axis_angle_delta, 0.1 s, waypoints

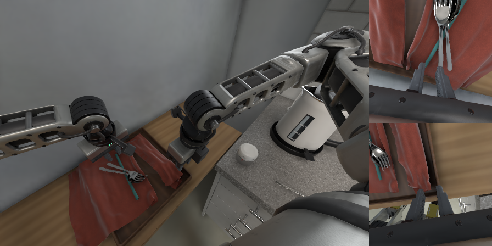R 306 -103 78, 9 17 -98, 40 -91 -12, 23. L 431 94 58, 21 11 -97, -48 88 0, 22. Base. Head -22 45. Camera 115 -30 449, 66 -27 -71, -37 -93 0

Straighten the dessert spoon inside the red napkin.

right position: 0.0 -0.2 0.0; rotation: -0.44 -0.90 0.06 0.3
left position: -0.6 -0.2 0.2; rotation: -0.33 0.50 0.80 4.2; gripper: 2.1
base: 0.0 0.0 0.0
head: 0.1 0.0
